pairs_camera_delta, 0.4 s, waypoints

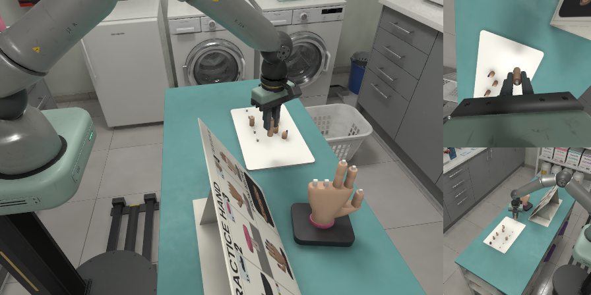R 141 -68 853, 4 77 64, -85 36 -37, 16. Base. Camera 623, -5 -77 -64

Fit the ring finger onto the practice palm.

position x=+33 y=+36 z=-122 rotation rx=-1.1 ry=-19.0 rz=-15.9 grip=-16
